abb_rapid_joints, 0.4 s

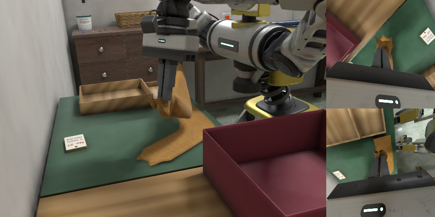R joints 138 23 -99 120 -46 79 2, 263 -36 157, 1 0 -100, -100 6 -1, 4. L joints 142 53 -120 113 110 -89 81, 404 248 157, 19 9 -98, 48 -88 1, 2. Torso joints 224. Base. Camera 586 796 350, -29 -89 -36, -94 33 -5
T_ROB_R: MoveAbsJ [138.0,23.2,-99.2,119.8,-46.3,79.5,2.0], vmax, fine, tool0;
T_ROB_R: g_MoveTo 4.4;
T_ROB_L: MoveAbsJ [141.9,52.5,-120.2,113.2,110.3,-89.0,81.4], vmax, fine, tool0;
T_ROB_L: g_MoveTo 2.2;
Set_torso [223.9];
Set_base [0.0,0.0,0.0];

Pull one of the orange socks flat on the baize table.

T_ROB_R: MoveAbsJ [136.8,19.1,-102.1,131.3,-51.2,67.0,12.5], vmax, fine, tool0;
T_ROB_R: g_MoveTo 6.2;
T_ROB_L: MoveAbsJ [140.4,60.2,-124.2,127.6,103.6,-85.0,88.2], vmax, fine, tool0;
T_ROB_L: g_MoveTo 1.0;
Set_torso [224.8];
